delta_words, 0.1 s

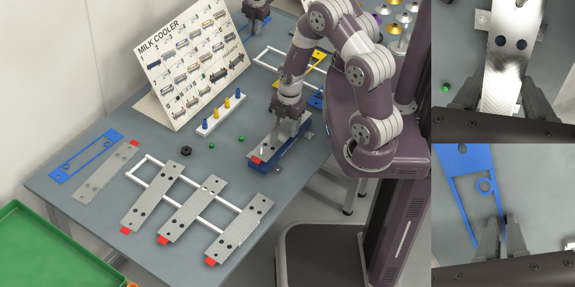R 149 1433 1915, 0 100 0, 80 0 -60, 14. L 216 1374 1346, 0 100 0, 80 0 -61, 57. Base. Camera 1445, 0 73 68, 100 0 0

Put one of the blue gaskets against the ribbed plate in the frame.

R down 1 tipaway 0 close 3 L up 1 tipaway 0 close 10 B500500500
